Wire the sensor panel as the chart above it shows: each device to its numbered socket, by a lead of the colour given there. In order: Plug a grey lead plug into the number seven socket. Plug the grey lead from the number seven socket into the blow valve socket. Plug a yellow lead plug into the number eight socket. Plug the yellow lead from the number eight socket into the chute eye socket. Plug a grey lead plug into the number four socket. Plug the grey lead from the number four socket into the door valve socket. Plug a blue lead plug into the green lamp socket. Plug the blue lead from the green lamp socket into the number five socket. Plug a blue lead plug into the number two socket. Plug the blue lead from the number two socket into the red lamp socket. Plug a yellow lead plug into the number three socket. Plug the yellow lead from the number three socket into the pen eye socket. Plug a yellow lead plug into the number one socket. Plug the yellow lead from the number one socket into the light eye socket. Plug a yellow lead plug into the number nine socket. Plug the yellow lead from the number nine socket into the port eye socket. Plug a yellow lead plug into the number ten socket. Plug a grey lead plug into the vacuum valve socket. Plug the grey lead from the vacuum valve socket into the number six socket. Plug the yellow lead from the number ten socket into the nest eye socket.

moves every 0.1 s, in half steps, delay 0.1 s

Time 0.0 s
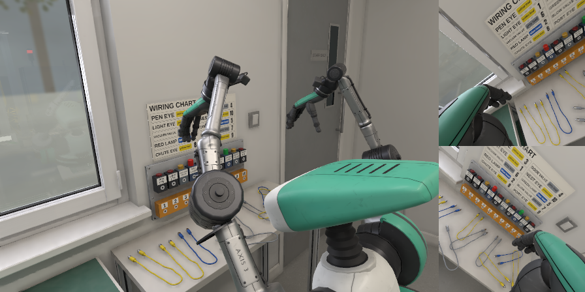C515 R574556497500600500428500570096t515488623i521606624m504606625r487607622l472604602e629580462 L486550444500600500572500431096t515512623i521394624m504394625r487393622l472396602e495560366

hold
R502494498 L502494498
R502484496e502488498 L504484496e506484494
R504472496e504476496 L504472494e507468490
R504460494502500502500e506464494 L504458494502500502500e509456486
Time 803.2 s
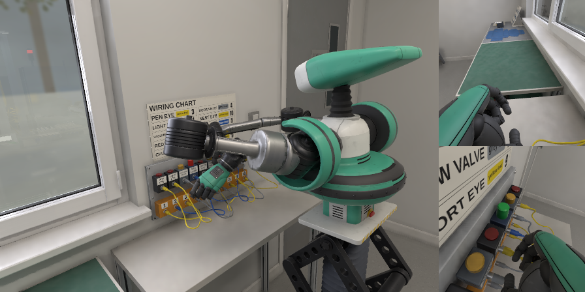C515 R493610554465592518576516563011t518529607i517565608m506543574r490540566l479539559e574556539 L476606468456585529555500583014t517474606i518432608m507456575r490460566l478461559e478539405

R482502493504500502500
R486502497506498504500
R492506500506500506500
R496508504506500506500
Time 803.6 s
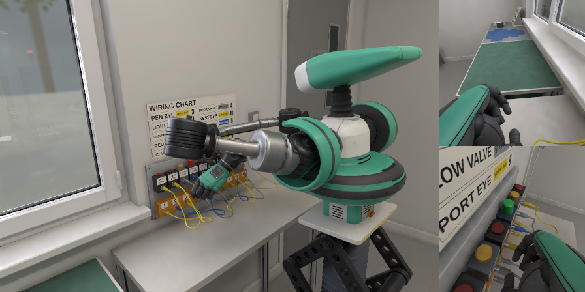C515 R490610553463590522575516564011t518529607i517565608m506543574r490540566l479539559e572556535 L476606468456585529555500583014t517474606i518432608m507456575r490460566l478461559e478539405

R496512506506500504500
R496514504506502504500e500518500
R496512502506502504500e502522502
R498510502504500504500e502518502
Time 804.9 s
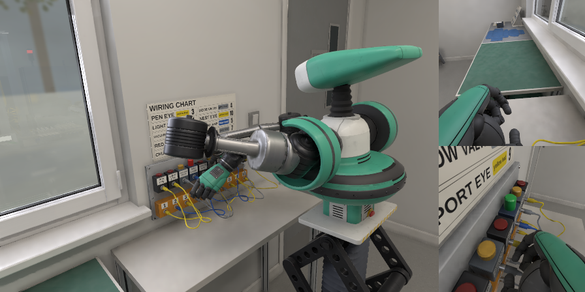C515 R488615555458587527575516565011t518529607i517565608m506543574r490540566l479539559e572561535 L476606468456585529555500583014t517474606i518432608m507456575r490460566l478461559e478539405

R500510502
R500510502
R500510500
R500510500
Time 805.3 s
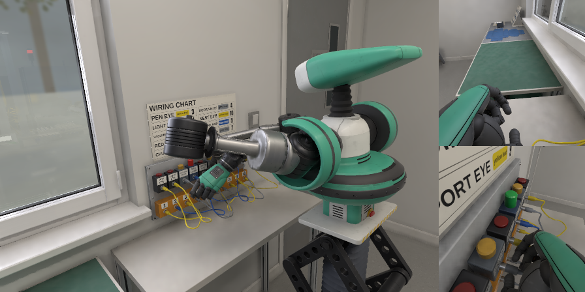C515 R488617555458587527575516565011t518529607i517565608m506543574r490540566l479539559e572562535 L476606468456585529555500583014t517474606i518432608m507456575r490460566l478461559e478539405

R500510500
R500510500
R500508500
R500506498
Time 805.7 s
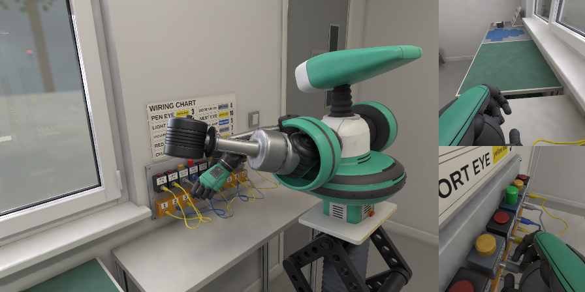C515 R488619555458587526575516565011t518529607i517565608m506543574r490540566l479539559e571563535 L476606468456585529555500583014t517474606i518432608m507456575r490460566l478461559e478539405

hold
hold
hold
Rt500505500i501495500
hold
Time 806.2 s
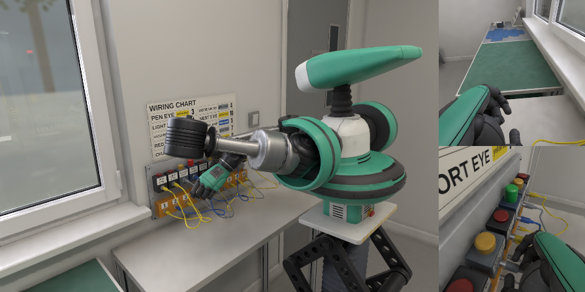C515 R488620555458587526575516565011t518529607i517565608m506543574r490540566l479539559e571563534 L476606468456585529555500583014t517474606i518432608m507456575r490460566l478461559e478539405

Ri501495500
Ri500495500
Rt500501500i500497500
Ri500500499
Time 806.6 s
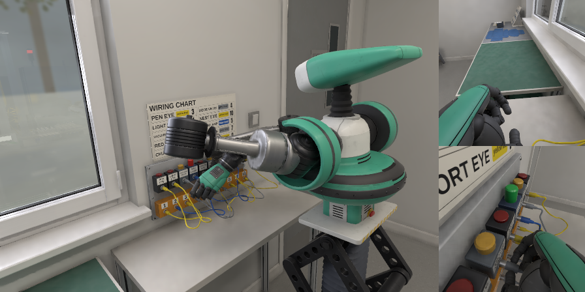C515 R488620555458587526575516565003t518533607i518560608m506543574r490540566l479539559e571563535 L476606468456585529555500583014t517474606i518432608m507456575r490460566l478461559e478539405

Rt500500498i500497498m500500499r500500499
Rt500504497i501494497m500500497r500500497l501500498
Rt501506496i502491496
Rm500500497r500500497l501500497
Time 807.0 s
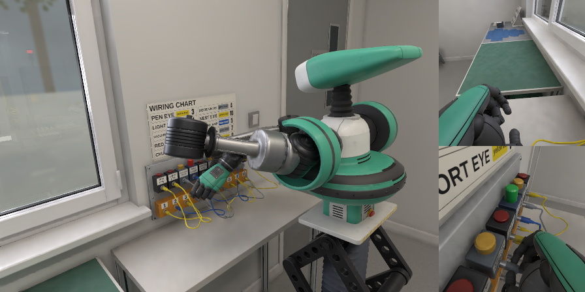C515 R488620555458587526575516565002t518534606i518558607m506543572r490540564l479539558e571564535 L476606468456585529555500583014t517474606i518432608m507456575r490460566l478461559e478539405

Rt501507497i502492496m500500497r500500497
Rm500500497l501500497
Rm500500497r500500497
Rt500507497i500492496m500500497l500500498
Rm500500497r500501497l500500498
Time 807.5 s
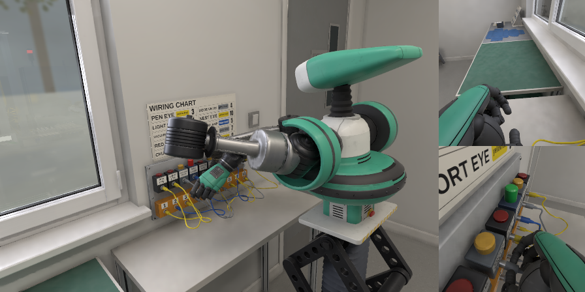C515 R488620555458587526575516564001t518534606i520558607m506543568r490540561l480539555e571564535 L476606468456585529555500583014t517474606i518432608m507456575r490460566l478461559e478539405

R500498500
Rm500500497r500501498l500501498
hold
R500498500
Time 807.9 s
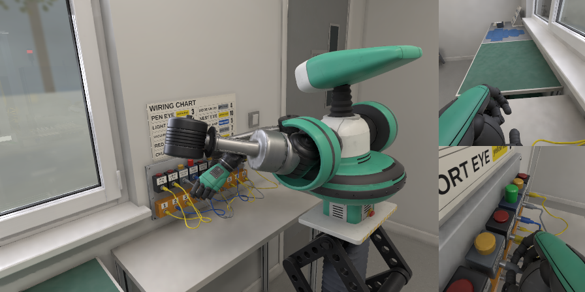C515 R488620555458587526575516565001t518534606i518558607m506543565r490541558l479539553e571563535 L476606468456585529555500583014t517474606i518432608m507456575r490460566l478461559e478539405

R498498500t501508496i502491495m500501499r500501499l500501499
R498498502
hold
R498500504m500501500r499501499l500501499
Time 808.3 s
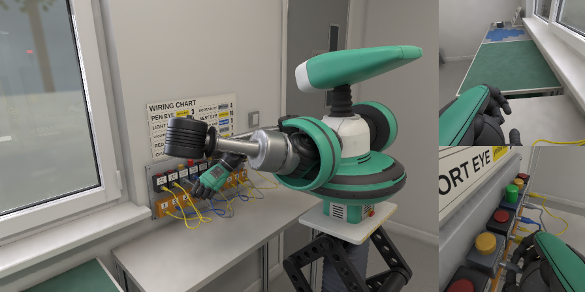C515 R488620555458587526575516565002t518535606i519558607m506544563r490542557l479541551e571563534 L476606468456585529555500583014t517474606i518432608m507456575r490460566l478461559e478539405

R496500504
R496500504
hold
hold
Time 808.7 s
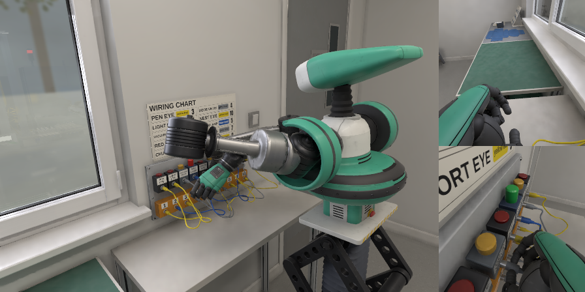C515 R488620555458587527575516565002t517535605i519558607m506545563r490543556l478542551e571563534 L476606468456585529555500583014t517474606i518432608m507456575r490460566l478461559e478539405

R496500506t502513493i503486492m500500501l500500501
R496498506t503520489i504480487
R496498506t503520488
R494498508i505479486m500500499
Rl501500500
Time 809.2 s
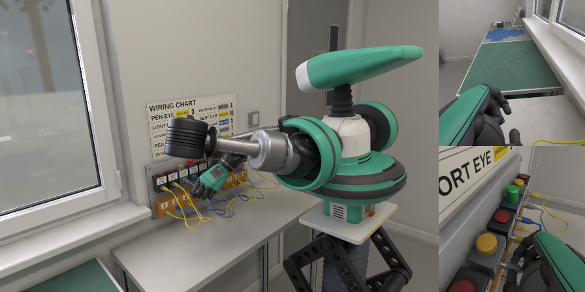C515 R488620555459587526575516565001t517536605i518558607m506545564r489543556l478542551e571563534 L476606468456585529555500583014t517474606i518432608m507456575r490460566l478461559e478539405

R494500508
R491500510
R491498510 L498500502
R491498510
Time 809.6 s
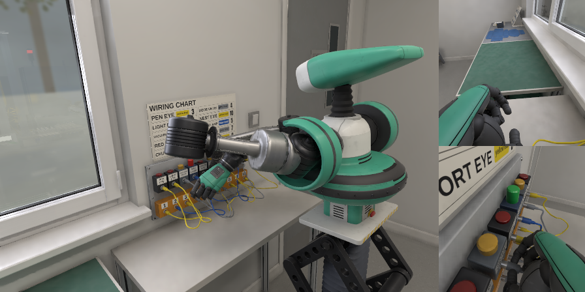C515 R488620555459587526575516564001t516536605i518558608m506545563r489543556l478542551e571564533 L476606467456585529555500583014t517474606i518432608m507456575r490460566l478461559e478539405

R491498512
hold
R489498513
hold
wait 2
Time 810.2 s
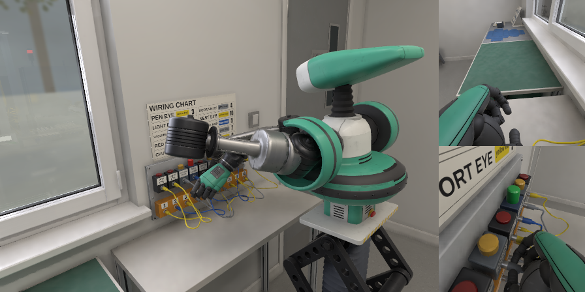C515 R487620556459587526575516564000t515536605i518558608m506545563r489543556l478542551e570564533 L476606467456585529555500583014t517474606i518432608m507456575r490460566l478461559e478539405

R491498512
R493498510
R495500510
R496500508
R496500508
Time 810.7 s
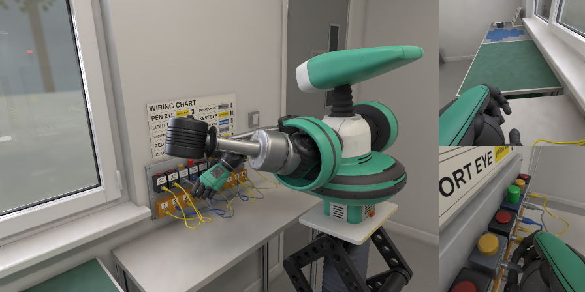C515 R487620556458587527575516565001t516536605i518558608m506545563r489543556l478542551e571563534 L476606467456585529555500583014t517474606i518432608m507456575r490460566l478461559e478539405

hold
hold
R498502502
hold
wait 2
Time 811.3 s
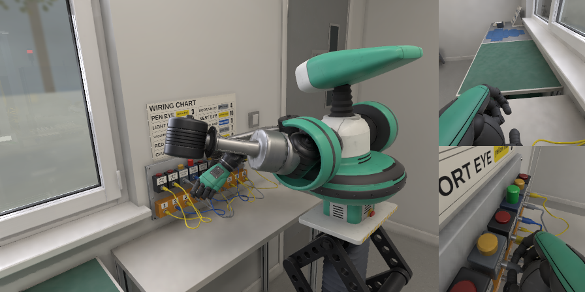C515 R488620555458587527575516565001t516536605i518558608m506545563r489543556l478542551e571563534 L476606468456585529555500583014t517474606i518432608m507456575r490460566l478461559e478539405

R500500500
hold
hold
hold
R500500500
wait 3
Rt502517490i504482489
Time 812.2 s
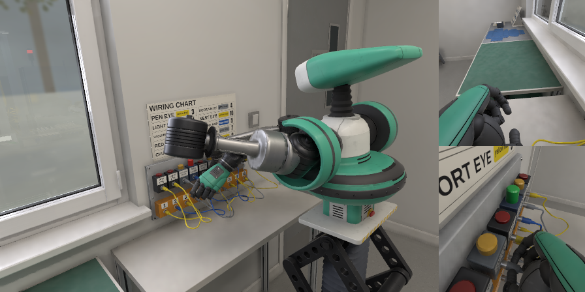C515 R488620555458587527575516565001t517536605i519558608m506545563r489543556l478542551e571563534 L476606468456585529555500583014t517474606i518432608m507456575r490460566l478461559e478539405

Rt501507497i502493497
Rt500499500i500500501
Ri500501500
Rt500498500i499501499
Rt500498500i499502499
R500500500t500495500i499505499m500500501r500500501l500500501
Rt500494501i499506500m500499505r500499502l501498503
Rt501496501i500504500m500499506r500498506l500499503
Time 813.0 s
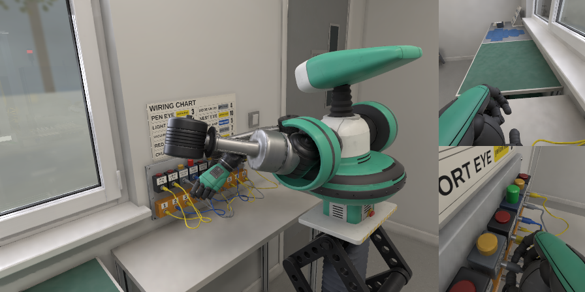C515 R488620555458587526575516565006t517532606i518562608m506545563r489543556l478542551e571563534 L476606468456585529555500583014t517474606i518432608m507456575r490460566l478461559e478539405

Rt501499500i500501500m500500506r500499504l501498505
Rt501501500m500500506l500499503
Rt500501500m500500505r500500502
Rm500499504l500500502
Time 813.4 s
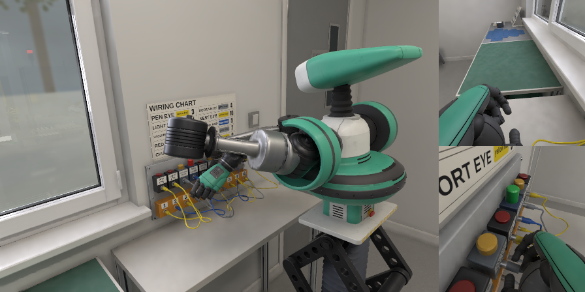C515 R488620555458587527575516565011t517528606i518565608m506544570r490541561l478540556e571563534 L476606468456585529555500583014t517474606i518432608m507456575r490460566l478461559e478539405

Rm500500502r500500502
Rr500500502
Rm500500502r500500502l501500502
hold
Rr500500501
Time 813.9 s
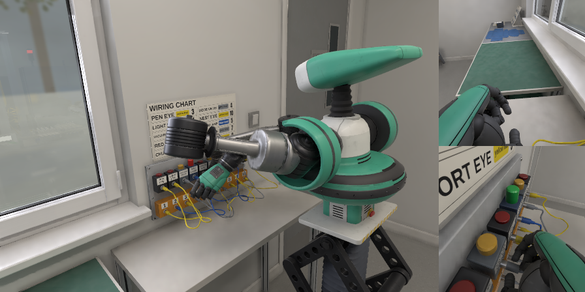C515 R488620555458587526575516565010t517529606i518565608m507543574r490541565l479539559e571563534 L476606468456585529555500583014t517474606i518432608m507456575r490460566l478461559e478539405

R500502502m499500501r500499501
hold
hold
hold
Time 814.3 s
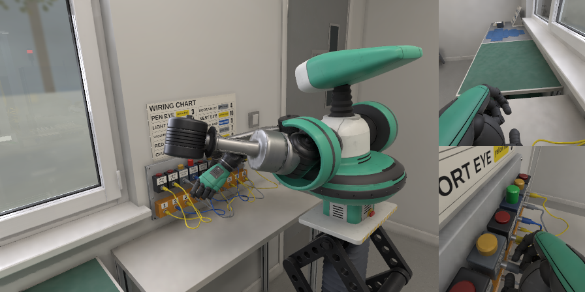C515 R488620555459587527575516565010t517529606i518565608m506543574r490540566l479539560e571563534 L476606468456585529555500583014t517474606i518432608m507456575r490460566l478461559e478539405

R498498506m500501501
R495494510
R498488506
R500484500
R504480498m501500500
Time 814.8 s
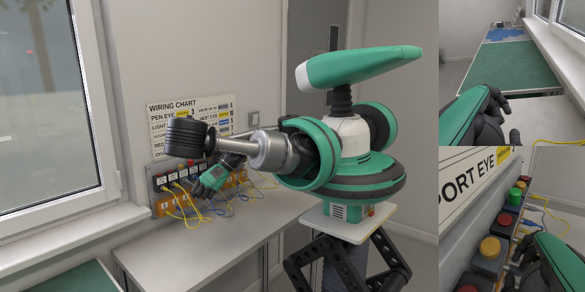C515 R487619557459587527575516565011t517529606i518566608m506544575r490540566l479539560e571563534 L476606468456585529555500583014t517474606i518432608m507456575r490460566l478461559e478539405

R506476496m500500499
R512474501
R518472505
R524476507
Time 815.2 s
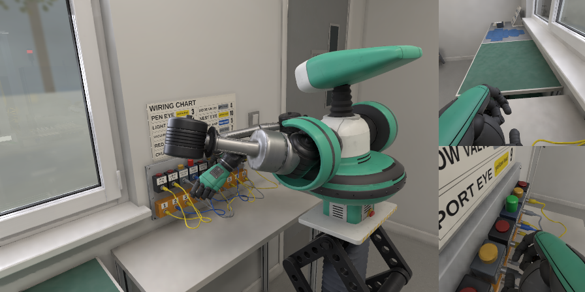C515 R489614556458587527575516565011t517529606i518565608m506544574r490540566l479539560e572560536 L476606468456585529555500583014t517474606i518432608m507456575r490460566l478461559e478539405

R525484511
R525490515
R525496517
R525498519
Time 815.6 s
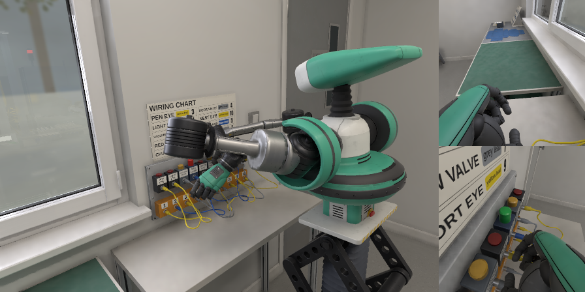C515 R494610559458587527575516565010t517529606i518565608m506544574r490540566l479539560e577558542 L476606468456585529555500583014t517474606i518432608m507456575r490460566l478461559e478539405

R527498522
R529498526498500498500
R531498526
R532498528
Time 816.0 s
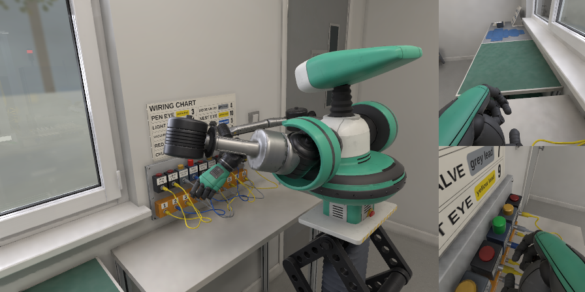C515 R499610563459587526575516565010t517529606i518565608m506544574r490540566l479539560e582557547 L476606468456585529555500583014t517474606i518432608m507456575r490460566l478461559e478539405

R534500530
R534500532
R532500532
R530500530498500498500
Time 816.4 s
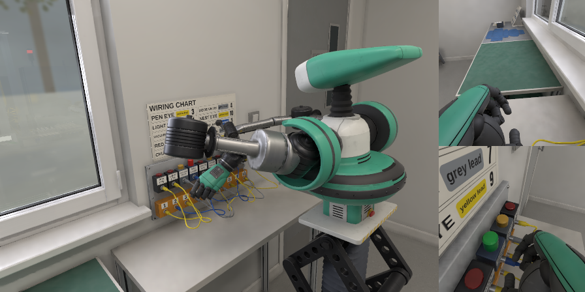C515 R507610570459587526575516565010t517529606i518565608m506544574r490540566l479539560e590557553 L476606468456585529555500583014t517474606i518432608m507456575r490460566l478461559e478539405

R530498528
R529496526
R527496526
R525498523
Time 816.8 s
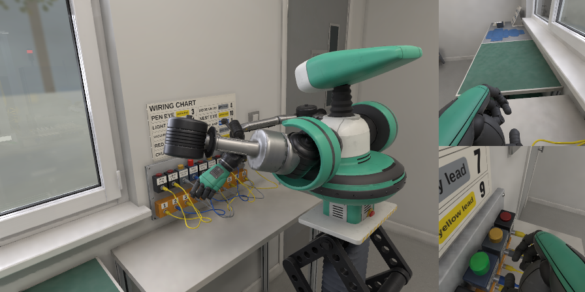C515 R513609576460588525575516565010t517529606i518565608m506544574r490540566l479539560e596556557 L476606468456585529555500583014t517474606i518432608m507456575r490460566l478461559e478539405

R523500521
R519500517
R515498515498502498500
R511498511
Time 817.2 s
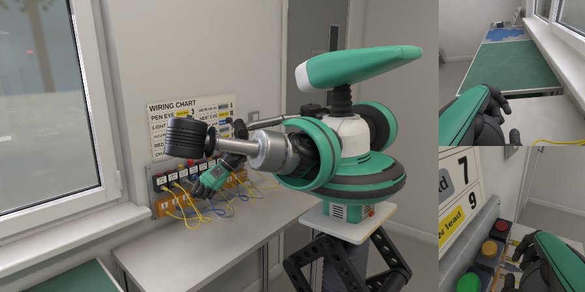C515 R518609580460588525575516565010t517529606i518565608m506544574r490540566l479539560e601556560 L476606468456585529555500583014t517474606i518432608m507456575r490460566l478461559e478539405

R508500508
R502506506
R498512506498498498500
R496516506
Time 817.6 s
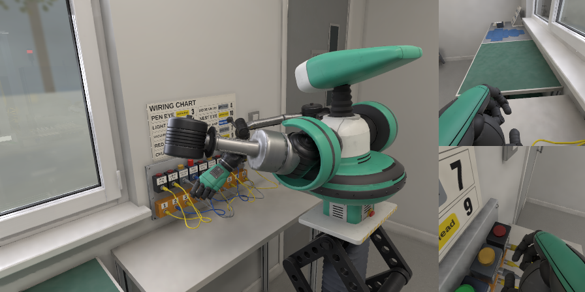C515 R520610583461589525575516564010t517529606i518565608m506544574r490540566l479539560e602556560 L476606468456585529555500583014t517474606i518432608m507456575r490460566l478461559e478539405

R494516506
R496514504
R498510504
hold
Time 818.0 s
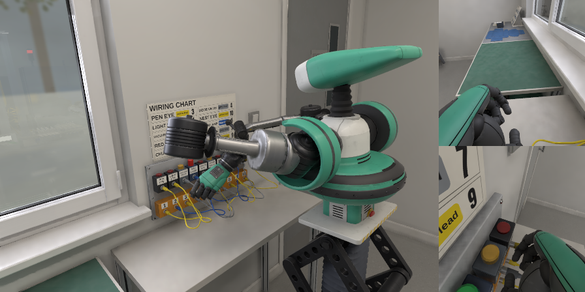C515 R518613584461589523575516564010t517529606i518565608m506544574r490540566l479539560e601557560 L476606468456585529555500583014t517474606i518432608m507456575r490460566l478461559e478539405

hold
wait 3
R500502498
R502504496
R502506494
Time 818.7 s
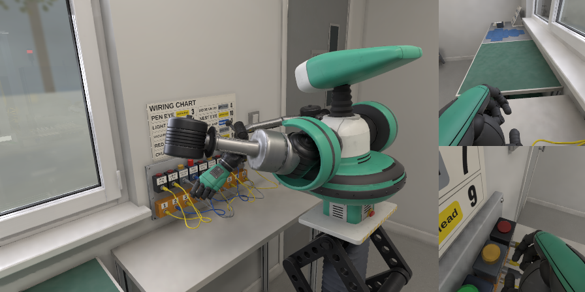C515 R518614584461589524575516564010t517529606i518565608m506544574r490540566l479539560e601558559 L476606468456585529555500583014t517474606i518432608m507456575r490460566l478461559e478539405

R502508494
R500508494
R500510494
R500510496
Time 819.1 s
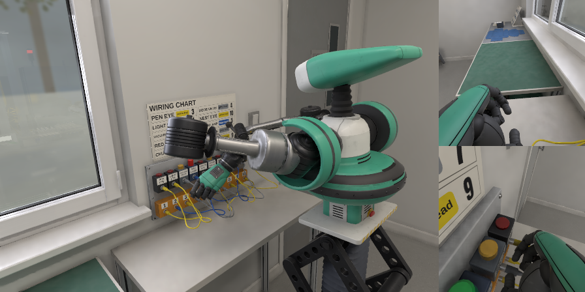C515 R519616583461589524575516564010t517529606i518565608m506544574r490540566l479539560e601558560 L476606468456585529555500583014t517474606i518432608m507456575r490460566l478461559e478539405

R500510500
R500510502
R500512500
R500512500
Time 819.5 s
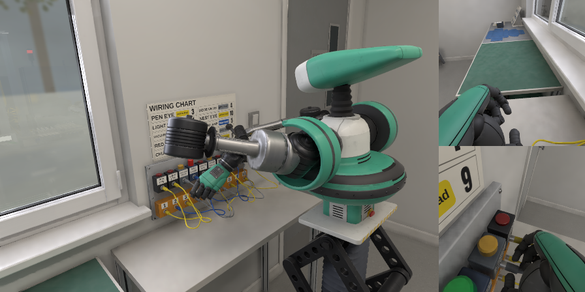C515 R519618582461589524575516564010t517529606i518565608m506544574r490540566l479539560e601559559 L476606468456585529555500583014t517474606i518432608m507456575r490460566l478461559e478539405

R500510500
R502506500
hold
hold
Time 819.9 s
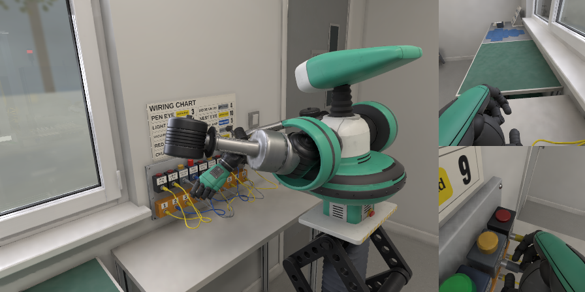C515 R519620582461589524575516564010t517529606i518565608m506544574r490540566l479539560e601560559 L476606468456585529555500583014t517474606i518432608m507456575r490460566l478461559e478539405

R500500500
Rt500504500i500496500
Rt500505500i500495500
hold
Ri501495500
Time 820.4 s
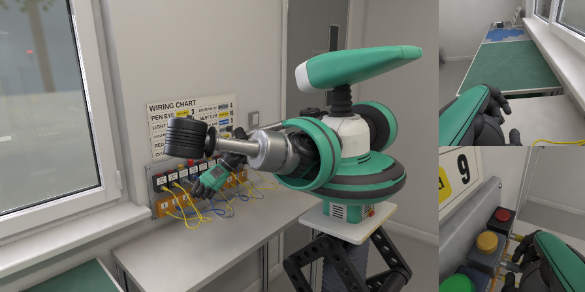C515 R519620582461589524575516564006t517532606i518563608m506544574r490540566l479539560e601560559 L476606468456585529555500583014t517474606i518432608m507456575r490460566l478461559e478539405

Rt501500500i501495500
Rt500497500i500499500
Rt500500498i500498498l500500499
Rt500505497i500495497m500500497r500500497l500500497
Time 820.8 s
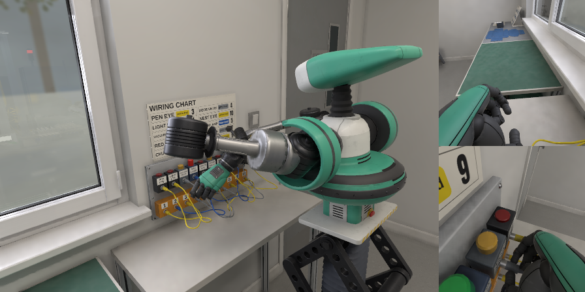C515 R519620582461589524575516564004t518532607i518559608m506544574r490540566l479539560e601560559 L476606468456585529555500583014t517474606i518432608m507456575r490460566l478461559e478539405

Rt501508497i502492496
R500500498m500500497
Rt501507497i502492496m500500497r500500497l501501498
Rm500500497l501501498
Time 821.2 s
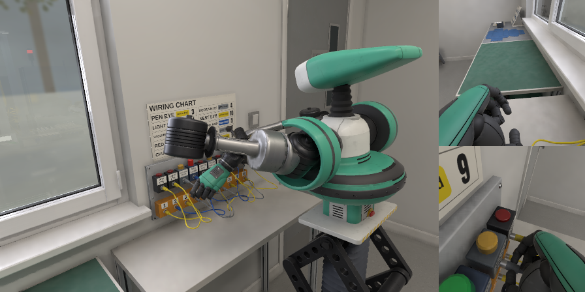C515 R519620582461589524575516564002t518534605i519558607m506544571r490540563l479539557e601560559 L476606468456585529555500583014t517474606i518432608m507456575r490460566l478461559e478539405

Rt500507497m500500497r500500497l501501498
Rm500500497r500501497l500500498
hold
Rt500507497i500491496m501500497r500501497l500500498
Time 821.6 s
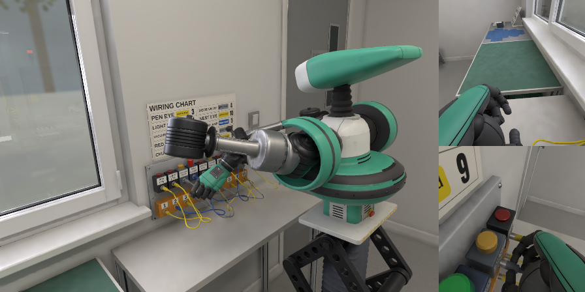C515 R519620582461589524575516564001t518535605i520558607m506544567r490540560l479540554e601560559 L476606468456585529555500583014t517474606i518432608m507456575r490460566l478461559e478539405

R498498502
hold
R498500502t501508497m500501498r500501498l500501499
R496500502
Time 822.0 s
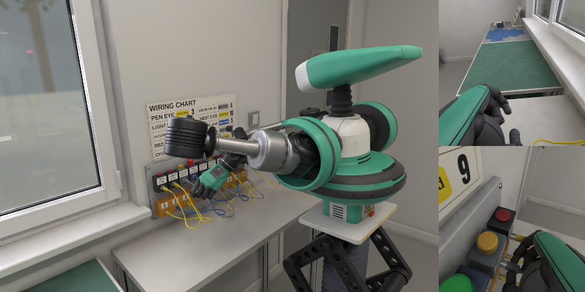C515 R519620582461589524575516564001t517535606i518558608m507544564r490541557l479540552e601560559 L476606468456585529555500583014t517474606i518432608m507456575r490460566l478461559e478539405

R496500502
R496500504
hold
R496500502
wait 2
Rt503512494i503487493m500500501r500501500
R496500504t503519489i504481488
R494500504t504520488i505480486
